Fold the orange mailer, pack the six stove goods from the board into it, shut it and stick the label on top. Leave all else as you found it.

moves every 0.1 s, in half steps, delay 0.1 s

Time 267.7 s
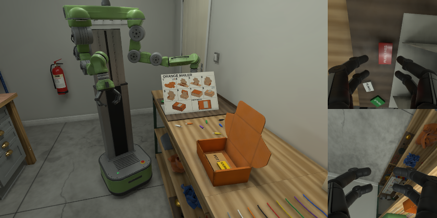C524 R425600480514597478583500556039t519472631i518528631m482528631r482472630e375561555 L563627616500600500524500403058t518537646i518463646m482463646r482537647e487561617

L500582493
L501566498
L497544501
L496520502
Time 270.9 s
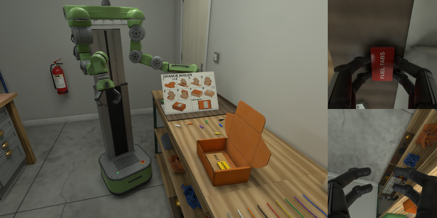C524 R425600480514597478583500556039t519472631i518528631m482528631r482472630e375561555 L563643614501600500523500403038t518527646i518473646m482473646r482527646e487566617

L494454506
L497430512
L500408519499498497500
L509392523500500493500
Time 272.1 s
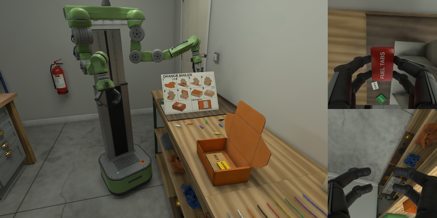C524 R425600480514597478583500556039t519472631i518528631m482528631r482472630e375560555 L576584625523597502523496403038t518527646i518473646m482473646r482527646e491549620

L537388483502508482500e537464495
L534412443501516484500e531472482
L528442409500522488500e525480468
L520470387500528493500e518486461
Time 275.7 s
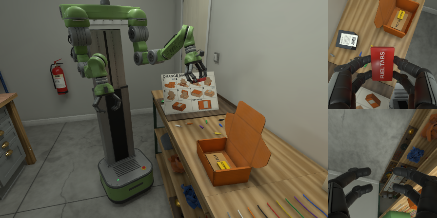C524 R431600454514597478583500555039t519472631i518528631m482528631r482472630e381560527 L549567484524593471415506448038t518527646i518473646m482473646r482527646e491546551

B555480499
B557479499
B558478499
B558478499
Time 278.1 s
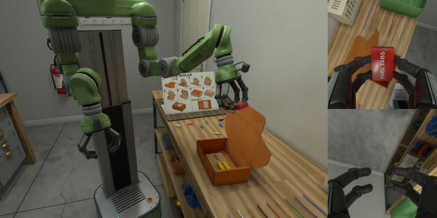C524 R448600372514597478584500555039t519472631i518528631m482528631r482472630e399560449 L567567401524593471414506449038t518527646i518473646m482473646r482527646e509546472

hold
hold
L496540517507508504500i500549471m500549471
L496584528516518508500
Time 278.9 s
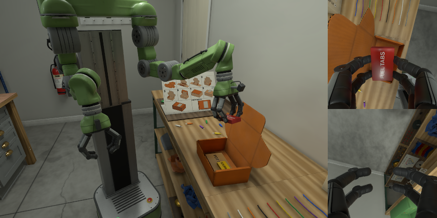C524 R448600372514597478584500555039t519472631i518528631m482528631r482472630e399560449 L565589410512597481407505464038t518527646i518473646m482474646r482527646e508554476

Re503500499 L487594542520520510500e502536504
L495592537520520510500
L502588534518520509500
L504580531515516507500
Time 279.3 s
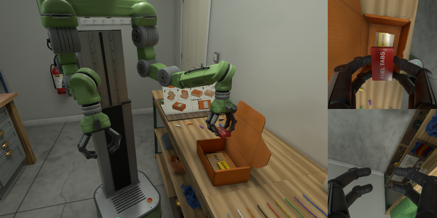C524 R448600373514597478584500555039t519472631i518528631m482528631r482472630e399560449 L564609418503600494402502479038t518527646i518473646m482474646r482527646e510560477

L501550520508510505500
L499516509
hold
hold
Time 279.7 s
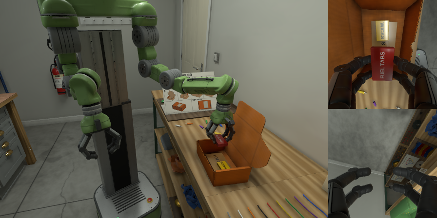C524 R448600373514597478584500555039t519472631i518528631m482528631r482472630e399560449 L564618422499600500401499485038t518527646i518473646m482474646r482527646e510562477

hold
hold
L500534500
L503568499
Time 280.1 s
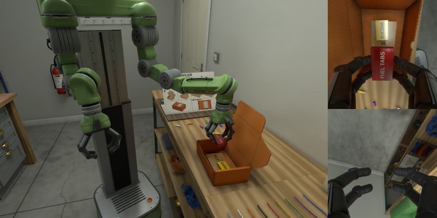C524 R448600373514597478584500555039t519472631i518528631m482528631r482472630e399560449 L564618422500600499401500485038t518527646i518473646m482474646r482527646e510563477

L502584501
L500574500
L496564502
L497546501
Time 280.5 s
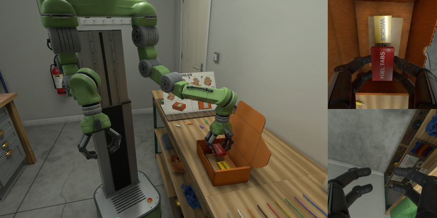C524 R448600373514597478584500555039t519472631i518528631m482528631r482472630e399560449 L565635421499600500401499485038t518527646i518473646m482474646r482527646e511568476

L497530501
L499516502
L499506502
hold
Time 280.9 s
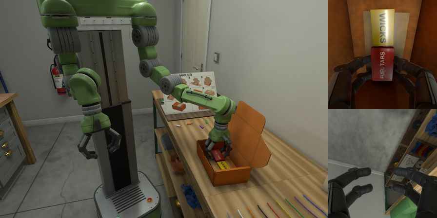C524 R448600373514597478584500555039t519472631i518528631m482528631r482472630e399560449 L565641421499600500401499485038t518527646i518473646m482474646r482527646e511569476

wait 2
L497500501t500482494i500528490m500528490r500474491
Lt500501500i500501500m500501500r500499500
L497500501500502500500i500499500m500499500r500501500
L498498503t500501500i500499500m500499500r500501500
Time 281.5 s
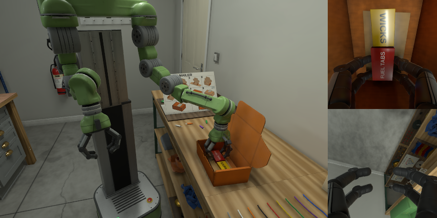C524 R448600373514597478584500555039t519472631i518528631m482528631r482472630e399560449 L564641421500600499401500485042t518529646i518471646m482472646r482530646e511569476

L497488501t500501500i500499500m500499500r500501500
L497472501t500502500i500498500m500498500r500501500
L498438496t500507500i500493500m500492500r500506500
L499408494500498500500t500507500r500507500
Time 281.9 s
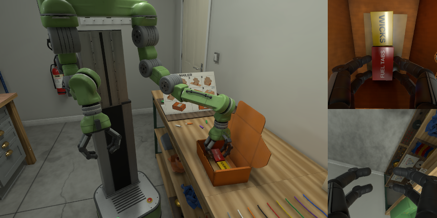C524 R448600373514597478584500555039t519472631i518528631m482528631r482472630e399560449 L564635421500600499401500486047t518532646i518468646m482469646r482532646e510567476

L502394489497496498500t500505500r500505500e504470493
L505392484493492496500m500498500
L506386475490488494500
L504380467484482492500
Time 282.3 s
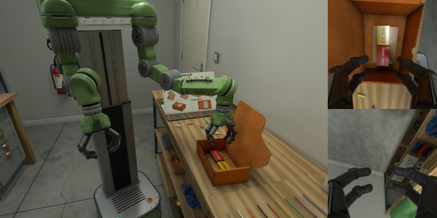C524 R448600373514597478584500555039t519472631i518528631m482528631r482472630e399560449 L565613417503600494402502480057t518537646i518464646m482464646r482536646e510561476

L504378464480480490500
L505378463479478489500
L506378461479478489500
L504382460480478487500e502462482
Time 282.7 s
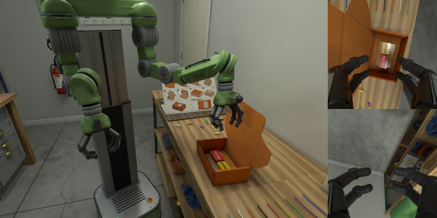C524 R448600373514597478584500555039t519472631i518528631m482528631r482472630e399560449 L567588409513597481407506465057t518537646i518464646m482464646r482536646e510552474

L505382458480478487500e504464479
L504386460481480488500e505464477
L502426475487488494500e503476485
Le502492494
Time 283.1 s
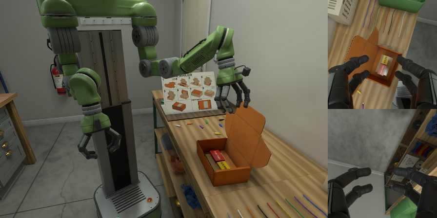C524 R448600373514597478584500555039t519472631i518528631m482528631r482472630e399560449 L568566401523593471413507452057t518537646i518464646m482464646r482536646e510545470

L499498502498498499500
hold
hold
L498500503
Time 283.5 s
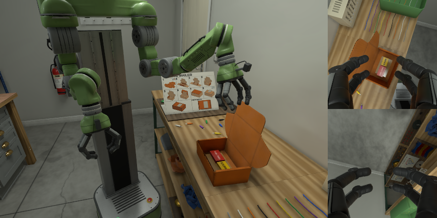C524 R448600373514597478584500555039t519472631i518528631m482528631r482472630e399560449 L568566401524593471413507451057t518537646i518464646m482464646r482536646e510545470

hold
B497500503
B489500512
B476500526
B463500540
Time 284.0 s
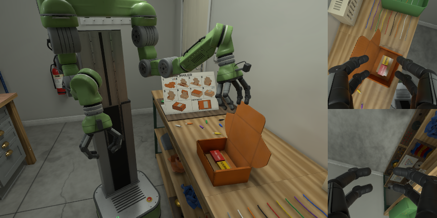C524 R451601376515597479582500558039t519472631i518528631m482528631r482472630e398560452 L570567408525593472415507448057t518537646i518464646m482464646r482536646e508545478

B453499552
B444498562
B437498569
B433498572
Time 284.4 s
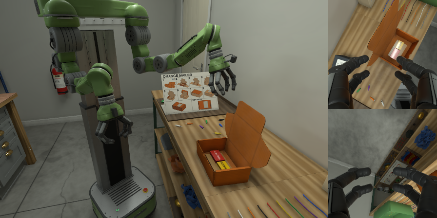C524 R458600402518597481571500571039t519472631i518528631m482528631r482472630e393560467 L569566454529593476425507434057t518537646i518464646m482464646r482536646e497545510

B433497573
B435497572
B440497568
B446498560
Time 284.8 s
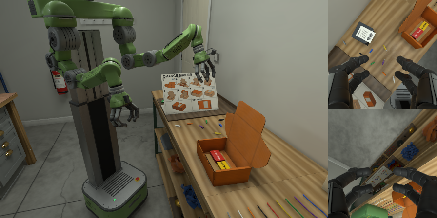C524 R460600432522597485555500584039t519472631i518528631m482528631r482472630e385560482 L559566506534593483440507420057t518537646i518464646m482464646r482536646e478545546

B454499550
B465500538
B478500525
hold
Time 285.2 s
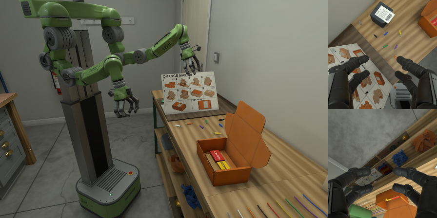C524 R458600450524596488545500590039t519472631i518528631m482528631r482472630e378560490 L547565535536592487450507414057t518537646i518464646m482464646r482536646e463545565

hold
hold
hold
hold
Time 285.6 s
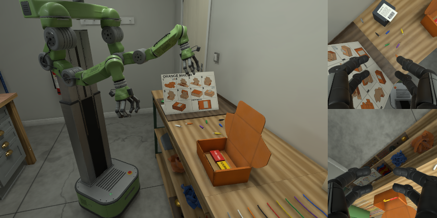C524 R461601448523597488544500590039t519472631i518528631m482528631r482472630e379560490 L550567533535593487450507414057t518537646i518464646m482464646r482536646e463545565

hold
hold
hold
hold
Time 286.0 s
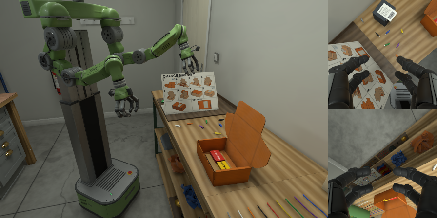C524 R459600450524596488544500590039t519472631i518528631m482528631r482472630e378560490 L548566535536592487450507414057t518537646i518464646m482464646r482536646e463545565

hold
hold
L512494555497484501500i500501500m500501500r500499500
L524490611494466501500t500490499i500514498m500514498r500486498
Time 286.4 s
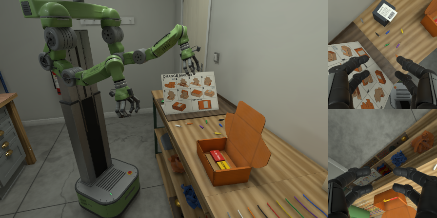C524 R460601449523597488544500590039t519472631i518528631m482528631r482472630e378560490 L550566537536593488453507412057t518537646i518464646m482464646r482536646e463545566

L528488637493458500500t500498500i500502500m500502500r500498500
L528490634494458501500t500492499i500512498m500512498r500488498
L521492630496458500500t500502501i500496501m500496501r500504501
L516494627496460500500e510498544
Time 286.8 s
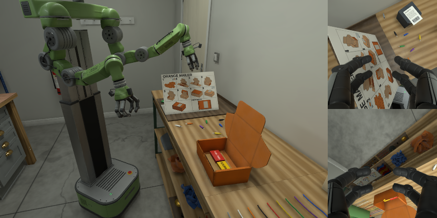C524 R459600449523597488544500590039t519472631i518528631m482528631r482472630e378560490 L556564566537593495482502402041t518530646i518473645m482473645r482527645e466543576

L506494627496460500500e507498545
L498490629496460500500e506496547
L484488632497460501500e499496547
L471490631497462501500
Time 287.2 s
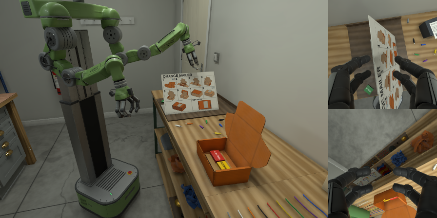C524 R460600449523597488544500590039t519472631i518528631m482528631r482472630e378560490 L557563593537593502510498401049t518533647i518467646m482467647r482533646e466542586

L461494624497464501500
L454498616499466502500
L445502612500468504500
L438508608498470506500
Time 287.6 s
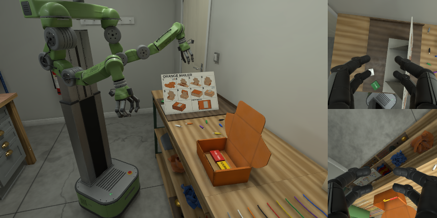C524 R460600449523597488544500590039t519472631i518528631m482528631r482472630e378560490 L548563618535593509534496406050t518533647i518467646m482467647r482533646e462542595

L434536591496472509500
L432568568494476513500
Re501498498 L445598531495484516500e473546504
L459616497494492517500e480552494
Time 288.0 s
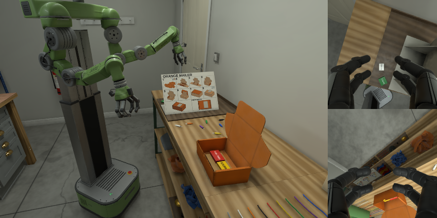C524 R460600449523597488544500590039t519472631i518528631m482528631r482472630e378560490 L535576633526596510550496413050t518533647i518467646m482467647r482533646e455547600

L472624477493498519500e488550490
Re503504499 L475622472493500519500e492544490
Re500498500 L476622470493500519500e494542491
Re500494500 L473624468491500518500e495542490
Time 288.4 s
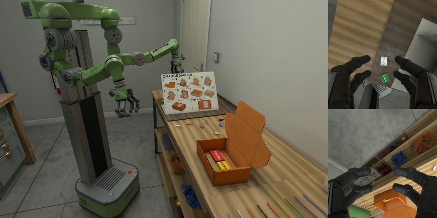C524 R460600449523597488544500590039t519472631i518528631m482528631r482472630e379561490 L530602628512599505551498414050t518533647i518467646m482467647r482533646e453557598

L473624468491500518500
L476614470492500516500
L484572480496500509500
hold
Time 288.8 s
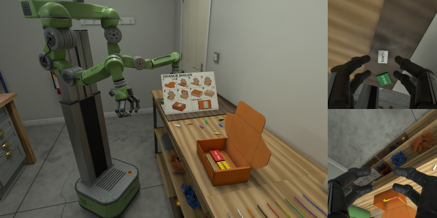C524 R460600449523597488544500590039t519472631i518528631m482528631r482472630e378560490 L525625622500600500551500414050t518533647i518467646m482467647r482533646e453563596

hold
L497496498
hold
hold
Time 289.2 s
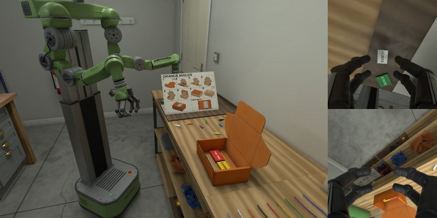C524 R460600449523597488544500590039t519472631i518528631m482528631r482472630e378560490 L525625622500600500551500414050t518533647i518467646m482467647r482533646e453563596

L494538494500502500500
L490576489
L488588490500502500500
L492572495
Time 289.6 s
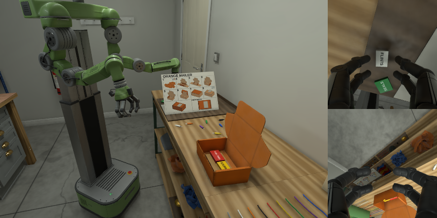C524 R460600449523597488544500590039t519472631i518528631m482528631r482472630e378560490 L524637621500600500550500414050t518533647i518467646m482467647r482533646e452568596

L495552497
L497532498
hold
hold
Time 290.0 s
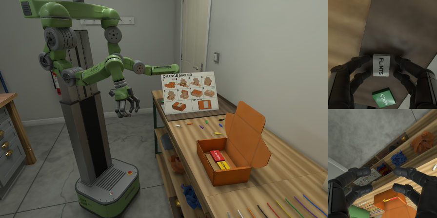C524 R459600449523597488544500590039t519472631i518528631m482528631r482472630e378560490 L524644621501600500550500414050t518533647i518467646m482467646r482532646e452570596

L496506500
hold
Lt500497500i500502500m500502500r500498500
Lt500495500i500505500m500504500r500496500
Lt500495500
Lt500495500m500505500
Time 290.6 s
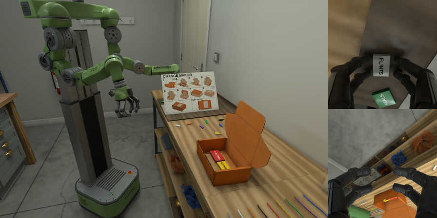C524 R459600449523597488544500590039t519472631i518528631m482528631r482472630e378560490 L524644621501600500550500414045t518529647i518469646m482468646r482532646e452570596

Lt500495500i500505500r500495500
Lt500495500m500504500
Lt500495500i500505500m500504500
Lt500495500i500504500m500504500r500496500
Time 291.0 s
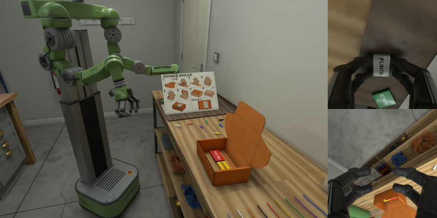C524 R459600449523597488544500590039t519472631i518528631m482528631r482472630e378560490 L524644621501600500550500414034t518524647i518473646m482470646r482529646e452570596

Lt500498500i500500501m500504500r500496500
Lt500500499m500504500r500496500
Lm500504500r500496500
Lm500504500r500496500
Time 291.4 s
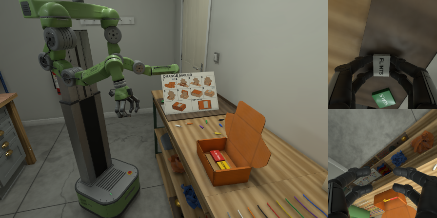C524 R459600449523597488544500590039t519472631i518528631m482528631r482472630e378560490 L524644621501600500550500413033t518523647i518474647m482473646r482525646e452570596

Li500499500m500504500r500496500
Lt500501500m500499500r500496500
Lt500493498i500511497m500510497r500490497
Lt500479492i500531488m500530488r500471488
Lt500468484i500546474m500546475r500456474
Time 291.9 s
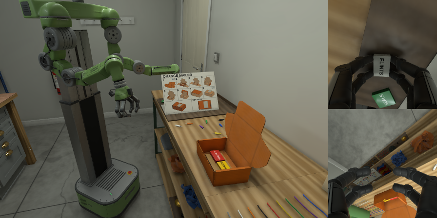C524 R460600449523597488544500590039t519472631i518528631m482528631r482472630e378560490 L524644621501600500550500414030t518522646i518476646m482476646r482521646e452570596

Lt500466482i500548471m500548472r500454471
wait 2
L496496500
L496486500
L498470503
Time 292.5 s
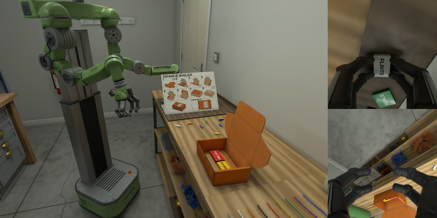C524 R460600449523597488544500590039t519472631i518528631m482528631r482472630e378560490 L524644621500600500550500414028t518521645i518477645m482477645r482521645e452570596

L500452504
L500426507
L500402512501500498500e501474503
L503388518503500495500
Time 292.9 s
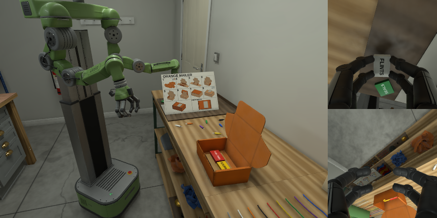C524 R460600449523597488544500590039t519472631i518528631m482528631r482472630e378560490 L524630622502600500550500414028t518521645i518477645m482477645r482521645e451566596

L509382523504500491500
L515380524506500487500
L520380525507500485500
L522380528508500484500
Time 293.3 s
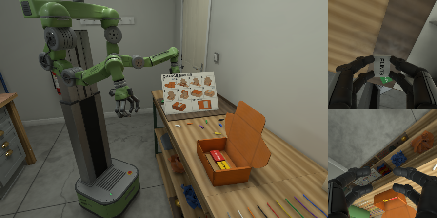C524 R460600449523597488544500590039t519472631i518528631m482528631r482472630e378560490 L528605627511599504550498413028t518521645i518477645m482477645r482521645e451558597

L523378531508500484500
L524378530508500484500e519458512
L526380522508502484500e523460512
L533382504508506484500e528460508
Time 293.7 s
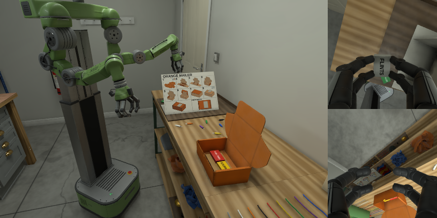C524 R460600449523597488544500590039t519472631i518528631m482528631r482472630e378560490 L534581633523597510549497413028t518521645i518477645m482477645r482521645e454549599

L540390483508510484500e529458499
L547418449506518487500
L553446418505524489500
L556474398503528492500
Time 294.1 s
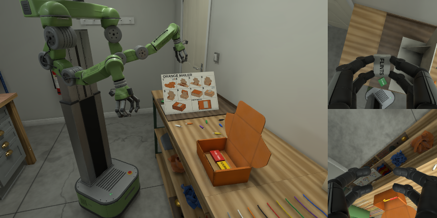C524 R460600449523597488544500590039t519472631i518528631m482528631r482472630e378560490 L544563624533594511538497408028t518521645i518477645m482477645r482521645e460542597

L553490391503530495500
L548496388502532497500
L543496385502532497500
L529498381502534497500
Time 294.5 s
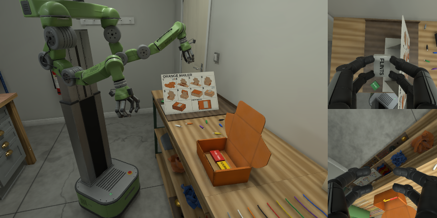C524 R460600449523597488544500590039t519472631i518528631m482528631r482472630e378560490 L555562601537593505517499401028t518521645i518477645m482477645r482521645e465541589

L515504377503536499500e510508454
L499504371503536499500e501512453
L491504370503536499500e495510452
L484506373503538499500e493510452
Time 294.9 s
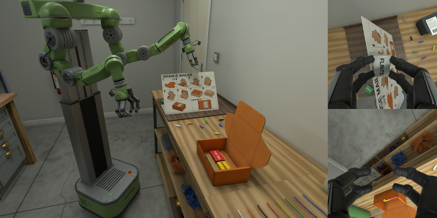C524 R460600449523597488544500590039t519472631i518528631m482528631r482472630e378560490 L556563574538593498491501400028t518521645i518477645m482477645r482521645e466542579

L481508374503538499500e493510455
Re503500499 L475508377503538499500e491512454
L467506377504536498500
L465504377504536498500
